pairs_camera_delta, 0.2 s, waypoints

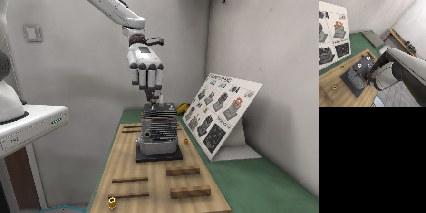R -30 -33 609, 0 96 28, 39 26 -88, 8, tips 21 45 177, 23 86 177, 10 63 93, -14 59 83, -32 58 75. Base. Camera 1144, -1 -96 -28

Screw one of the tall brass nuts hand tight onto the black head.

position x=+0 y=-1 z=+1 rotation rx=+0.0 ry=-2.2 rz=-1.3 grip=+1 thumb thumb_x=+0 thumb_y=+0 thumb_z=+0 index index_x=-1 index_y=+2 index_z=+1 middle middle_x=-1 middle_y=+0 middle_z=+4 ring ring_x=+0 ring_y=-3 ring_z=+5 little little_x=+1 little_y=+0 little_z=+5 | base forward=+0 left=+0 turn_left=+0.0
